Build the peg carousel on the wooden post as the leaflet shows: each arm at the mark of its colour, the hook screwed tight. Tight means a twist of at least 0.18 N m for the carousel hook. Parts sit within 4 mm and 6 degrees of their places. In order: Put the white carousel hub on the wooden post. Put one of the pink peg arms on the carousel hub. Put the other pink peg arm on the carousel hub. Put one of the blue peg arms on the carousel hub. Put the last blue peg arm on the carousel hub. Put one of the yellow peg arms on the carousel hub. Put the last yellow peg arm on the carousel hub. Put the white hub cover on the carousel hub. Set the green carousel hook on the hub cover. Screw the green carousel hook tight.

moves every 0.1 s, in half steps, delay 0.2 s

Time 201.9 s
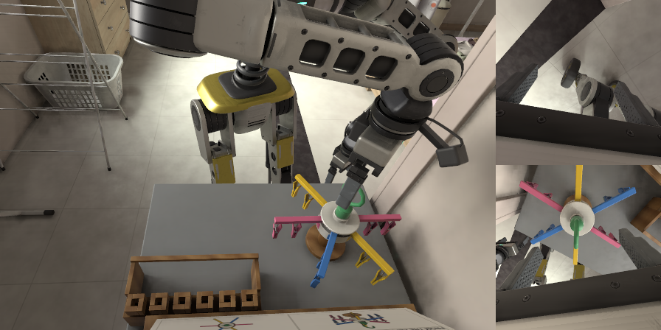C549 R556595325501600500434500425110e485531329 L597694410500600500423500436110e640588439

R428496519
R424500519
R422500516
R422498516
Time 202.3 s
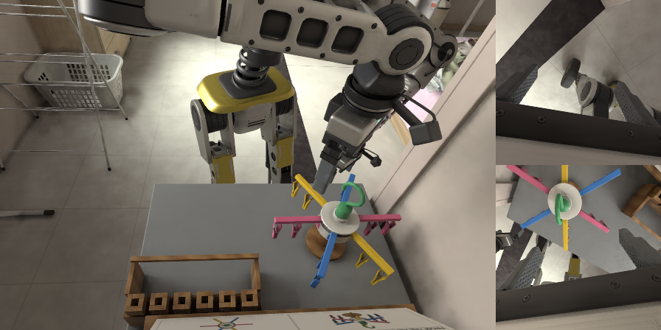C549 R544590329501600499434500424110e472527330 L597694410500600500423500436110e640588439

R421498519
R422498520
R424500519
R428500519
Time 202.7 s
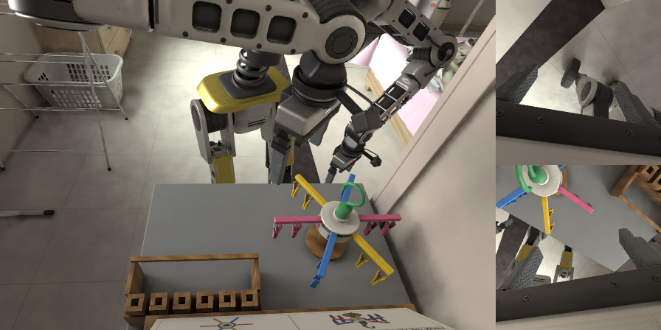C549 R529590332501600499434500424110e455527331 L597694410500600500423500436110e640588439

R438498515
R454498511
R473498506
R489500502
